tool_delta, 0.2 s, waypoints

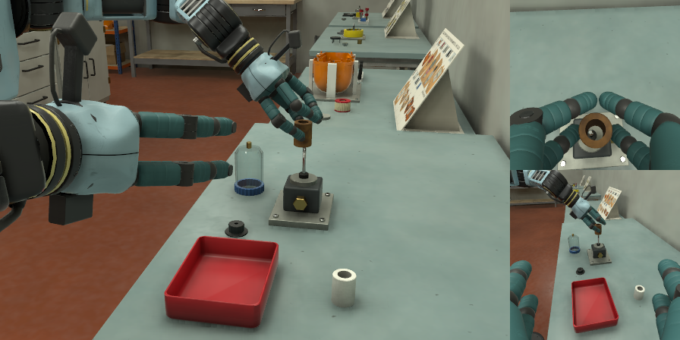R -91 147 463, 35 24 91, 93 1 -36, 112, tips 19 -66 131, 19 66 131, -19 66 131, -19 -66 131. L 87 246 866, 69 70 -19, -27 0 -96, 1, tips 18 11 127, 19 -6 126, -19 -20 130, -19 21 131. Base. Camera 410, 0 35 93, 100 0 0

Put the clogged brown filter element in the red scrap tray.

R500500500500500500500 L522547469491497509501t500501500i500500500m500515495r500485495
